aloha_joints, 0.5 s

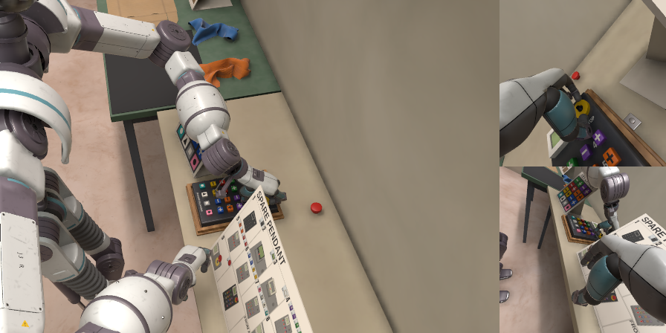R joints 31 90 -73 134 49 -16 3, 310 -293 877, 4 5 -100, 58 81 6, 70, tips 21 13 153, 30 103 155, 6 104 155. L joints 63 27 -94 106 15 -77 74, 571 -42 820, 7 16 -98, -97 25 -3, 21, tips 25 -30 133, 25 -87 136, 8 -56 79. Torso joints 569. Base. Camera 275 -1005 2094, 17 65 -74, 97 -24 1
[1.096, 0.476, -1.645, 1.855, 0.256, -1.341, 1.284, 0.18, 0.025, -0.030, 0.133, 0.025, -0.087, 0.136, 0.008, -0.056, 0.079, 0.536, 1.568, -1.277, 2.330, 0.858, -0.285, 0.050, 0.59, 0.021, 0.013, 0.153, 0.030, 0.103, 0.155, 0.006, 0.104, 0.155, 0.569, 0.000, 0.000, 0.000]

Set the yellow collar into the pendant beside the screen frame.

[1.095, 0.475, -1.645, 1.853, 0.256, -1.340, 1.284, 0.22, 0.025, -0.024, 0.134, 0.025, -0.092, 0.136, 0.008, -0.056, 0.079, 0.536, 1.568, -1.276, 2.331, 0.858, -0.285, 0.050, 0.59, 0.021, 0.013, 0.153, 0.030, 0.103, 0.155, 0.006, 0.104, 0.155, 0.569, 0.000, 0.000, 0.000]
